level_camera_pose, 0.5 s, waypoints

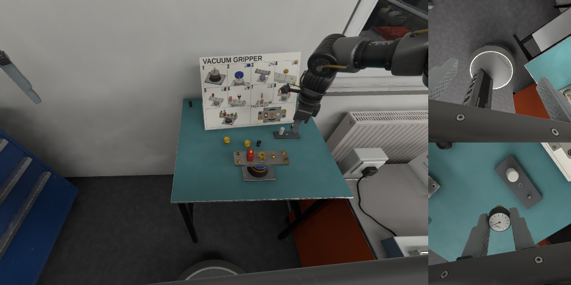R 313 519 502, 0 100 1, 43 -1 90, 28. L -368 206 234, 0 100 0, 74 0 67, 110. Base. Camera 627, 0 78 63, 100 0 0
R578630375500600501543499590028 L408552309500600500574500567110 B500500500

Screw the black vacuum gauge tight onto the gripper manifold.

R563620357500600500466500594000
